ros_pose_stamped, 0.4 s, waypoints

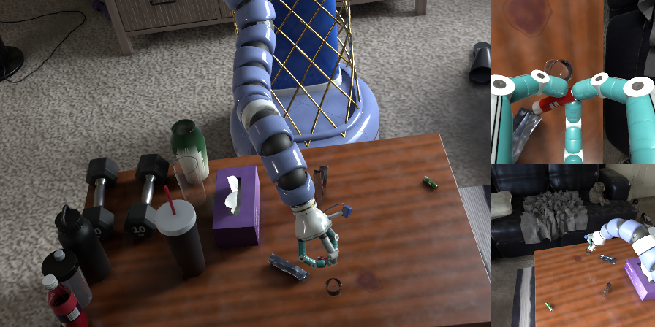R 960 13 103, 48 27 -83, 79 -54 28, 9, tips 0 -14 132, 7 4 131, -12 8 132. Camera 1875 -18 1404, -70 -9 -71, 2 99 -15
pose: {position: {x: 0.9597, y: 0.0132, z: 0.1034}, orientation: {x: 0.829, y: 0.479, z: 0.288, w: 0.001}}
gripper: {position: 0.0086}
thumb: {thumb_x: 0.0000, thumb_y: -0.0144, thumb_z: 0.1316}
index: {index_x: 0.0071, index_y: 0.0043, index_z: 0.1311}
middle: {middle_x: -0.0120, middle_y: 0.0076, middle_z: 0.1315}

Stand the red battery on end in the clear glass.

pose: {position: {x: 0.9725, y: 0.0105, z: 0.1019}, orientation: {x: 0.866, y: 0.333, z: 0.369, w: 0.058}}
gripper: {position: 0.0000}
thumb: {thumb_x: 0.0000, thumb_y: -0.0089, thumb_z: 0.1287}
index: {index_x: 0.0004, index_y: 0.0014, index_z: 0.1262}
middle: {middle_x: -0.0043, middle_y: 0.0016, middle_z: 0.1257}
